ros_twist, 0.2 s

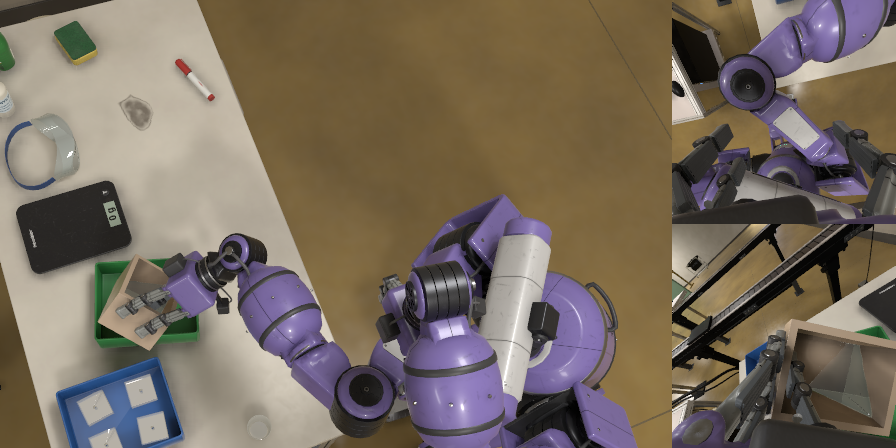R 707 -318 230, 84 1 -54, -38 -69 -61, 9. L 334 -53 522, 0 0 -100, 0 -100 0, 128. Camera 678 153 1745, -24 -32 -92, -92 37 11

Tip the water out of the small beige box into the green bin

right_twist: {linear: {x: 0.017, y: -0.009, z: 0.035}, angular: {x: 0.56, y: -0.25, z: 0.22}}
right_gripper: {position: 0.000}
left_twist: {linear: {x: 0.000, y: 0.000, z: 0.000}, angular: {x: 0.00, y: 0.00, z: 0.00}}
left_gripper: {position: 0.128}
